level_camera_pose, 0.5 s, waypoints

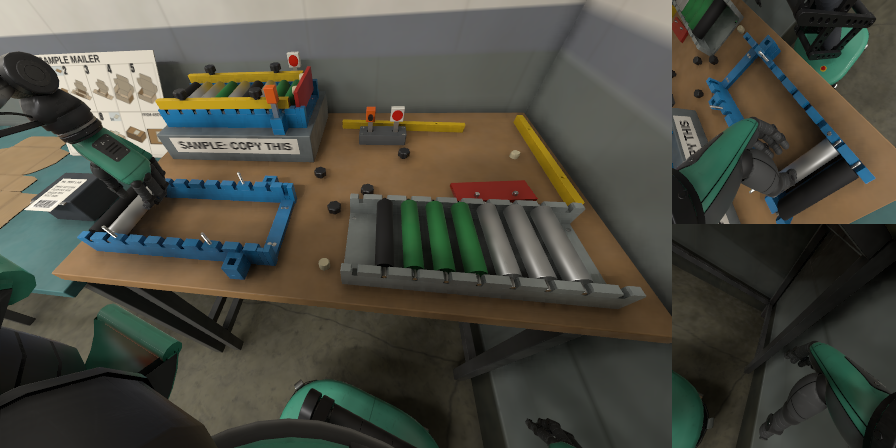R 327 648 -59, 0 100 0, 40 0 92, 96, tips 15 -12 123, 21 106 124, 4 106 125, -13 107 122, -28 104 102. L -438 320 356, -45 88 11, -87 -47 15, 32, tips 15 -27 124, 21 -74 125, 4 -73 125, -13 -73 122, -28 -73 109. Base. Head 24 42. Camera 1251, -5 77 63, 100 7 0
R582662235500600500540500592096t500500500i500500500m500500500r500500500l500500500 L391580339455588511413453515032t500500500i500500500m500500500r500500500l500500500 B500500500 E500500

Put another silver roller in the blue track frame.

L414572336456589510412455515034t500504500i500502500m500501500r501501500l500499500 E499500
